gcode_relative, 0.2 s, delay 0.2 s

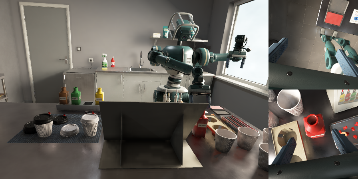R 669 -59 155, 57 -5 -82, -9 -100 0, 82. L 279 381 342, 0 0 -100, 0 -100 0, 110. Base. Camera 1460 -499 467, -96 8 -27, 7 100 5

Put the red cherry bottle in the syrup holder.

T1 G91 G1 X14.5 Y-3.6 Z-21.5 A0.0 B-0.1 C-0.2 S82.4
